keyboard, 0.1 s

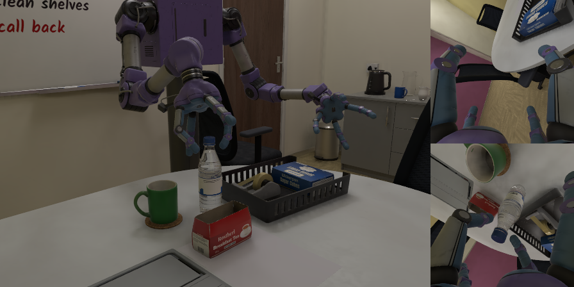R -21 260 957, 23 88 -42, 88 0 47, 60, tips 0 -40 179, 146 0 157, 0 40 179, -146 0 157. L 492 303 1398, 11 29 -95, -97 24 -4, 195, tips 0 110 179, 110 0 179, 0 -110 179, -110 0 179. Camera 456, 0 26 97, 100 2 0

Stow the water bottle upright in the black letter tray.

R> x10
